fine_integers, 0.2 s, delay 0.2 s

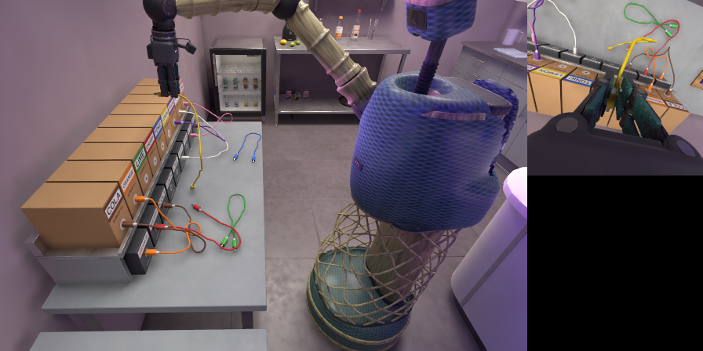R 829 -121 1308, 8 -1 -100, 14 99 0, 15. Base. Camera 673 779 1637, -12 -78 -61, -99 15 1
82916,-12056,130783,2189,30515,-133,1477,0,0,0

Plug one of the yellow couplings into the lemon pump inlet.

78574,-12304,119434,2175,30502,-74,0,15,0,3
